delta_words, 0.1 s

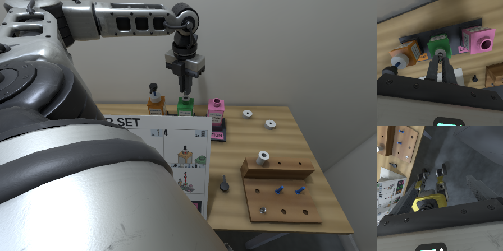R 291 130 -64, 0 100 0, 62 0 -78, 110. L -10 353 472, 0 100 0, 85 0 -52, 11. Base. Head 52 49. Camera 534, 0 75 66, 100 0 0

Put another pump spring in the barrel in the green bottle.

L down 4 close 10 B500500500 E499500
